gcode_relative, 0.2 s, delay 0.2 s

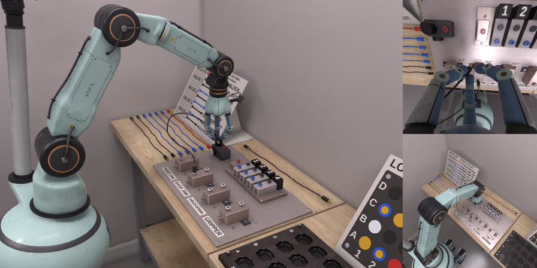R 483 -51 154, 1 5 -100, -60 -80 -5, 15, tips 0 -14 150, 17 10 146, -12 6 151. Camera -279 -1015 755, 53 73 -44, 81 -59 -2

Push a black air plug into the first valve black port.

G91 G1 X3.3 Y-9.3 Z-1.5 A1.2 B0.1 C-7.0 S0.6
